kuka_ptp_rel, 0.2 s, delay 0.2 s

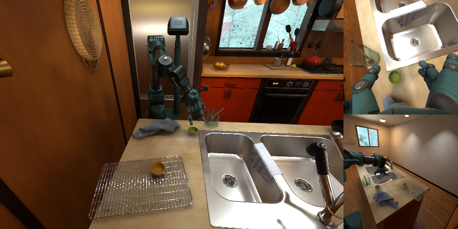R joints -18 12 103 -41 40 68, 459 332 1115, 9 56 -82, 96 -26 -7, 92, tips 0 -59 145, 35 100 132, 12 51 147, -12 52 147, -35 102 130. Camera 1212 213 1552, -85 -5 -52, -7 100 0

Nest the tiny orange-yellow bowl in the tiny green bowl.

PTP_REL {A1 1.35, A2 2.81, A3 -5.86, A4 4.92, A5 5.89, A6 3.90}
GRIP(87.2)
SET_thumb({thumb_x 0.0, thumb_y 1.2, thumb_z 0.2})
SET_index({index_x 0.0, index_y 1.6, index_z -1.2})
SET_middle({middle_x 0.0, middle_y 1.0, middle_z -0.4})
SET_ring({ring_x 0.0, ring_y 2.1, ring_z 0.0})
SET_little({little_x 0.0, little_y 1.5, little_z -1.0})
